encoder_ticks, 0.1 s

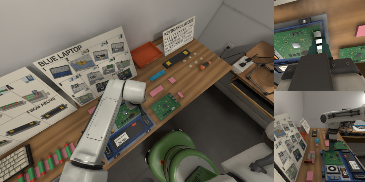R joints -84 74 118 123 -61 -77 -47, 593 95 39, 0 0 -100, 0 -100 0, 18. Torso joints 493. Base. Head -35 68. Camera 489 162 569, 31 -22 -93, -57 -82 0
1090,2893,3392,3452,1357,1177,1515,18,493,0,0,2048,1650,2820

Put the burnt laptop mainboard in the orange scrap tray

1090,2901,3381,3463,1347,1169,1511,0,493,0,0,2048,1651,2820
